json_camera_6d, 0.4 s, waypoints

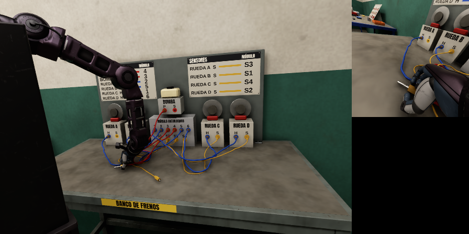R -258 237 936, -35 93 10, -32 -22 92, 15, tips 14 20 91, 14 59 92, 5 36 62, -8 33 55, -18 33 50. Base. Camera 423, -7 -97 -22
{"arm": {"position": [-0.258, 0.237, 0.936], "rotation": [-0.877, -0.293, -0.380, -0.325, -0.221, 0.920], "gripper": 0.015, "thumb": [0.014, 0.020, 0.091], "index": [0.014, 0.059, 0.092], "middle": [0.005, 0.036, 0.062], "ring": [-0.008, 0.033, 0.055], "little": [-0.018, 0.033, 0.050]}, "base": [0.000, 0.000, 0.000]}

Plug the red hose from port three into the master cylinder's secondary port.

{"arm": {"position": [-0.260, 0.238, 0.936], "rotation": [-0.905, -0.253, -0.342, -0.289, -0.226, 0.930], "gripper": 0.015, "thumb": [0.014, 0.021, 0.091], "index": [0.013, 0.058, 0.092], "middle": [0.004, 0.037, 0.064], "ring": [-0.008, 0.034, 0.056], "little": [-0.018, 0.032, 0.051]}, "base": [0.000, 0.000, 0.000]}
